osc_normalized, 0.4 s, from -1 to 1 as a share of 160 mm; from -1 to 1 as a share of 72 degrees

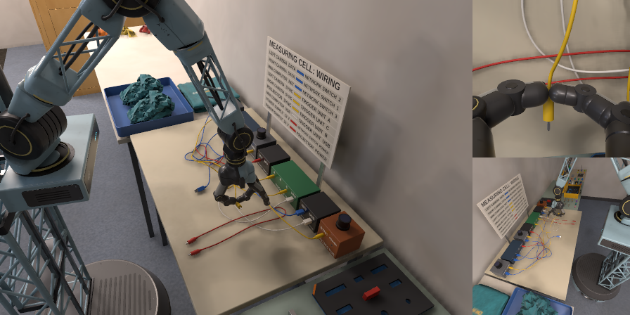R 606 -78 102, 3 1 -100, 100 7 3, 0, tips 0 -15 158, 30 94 176, 0 8 161, -30 95 176. Base. Camera 413 -843 909, 19 76 -62, 97 -23 1

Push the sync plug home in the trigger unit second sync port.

[0.230, 0.231, -0.040, 0.016, 0.018, 0.429, 1.00, 0.000, 0.000, 0.000, 0.000, 0.000, 0.000, 0.000, 0.000, 0.000, 0.000, 0.000, 0.000, 0.000, 0.000, 0.000]
